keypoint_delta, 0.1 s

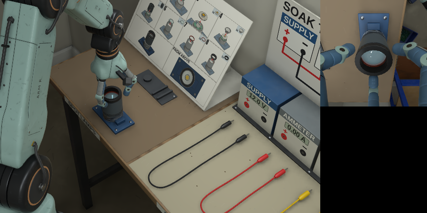R -132 1069 1037, 0 100 0, -99 0 -12, 66, tips 0 -41 146, 35 20 146, -35 20 146. Base. Camera 1169, 0 73 68, 100 0 0

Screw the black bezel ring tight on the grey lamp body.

R500500500496500499505500501t500502500i498499500m502499500 B500500500
